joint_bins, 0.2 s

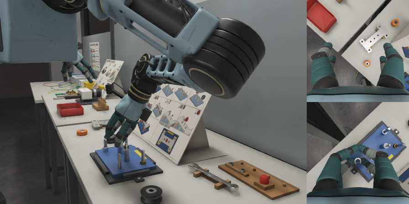R joints 32 56 -71 131 -109 68 -144, 236 -69 110, -25 44 -86, 87 50 0, 0, tips 19 -5 130, 19 7 130, -19 14 130, -19 -14 131. L joints -24 52 28 134 -137 91 -48, 400 425 229, 42 20 -88, 42 -91 0, 112, tips 19 66 131, 19 -66 131, -19 -66 131, -19 66 131. Torso joints 841. Base. Camera -180 -676 353, 67 72 -19, 73 -68 0

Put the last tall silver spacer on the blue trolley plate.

127 127 127 126 127 127 127 0 128 128 128 128 128 128 128 128 128 128 128 128 128 128 128 128 128 128 128 255 128 128 128 128 128 128 128 128 128 128 128 128 128 128 128 128
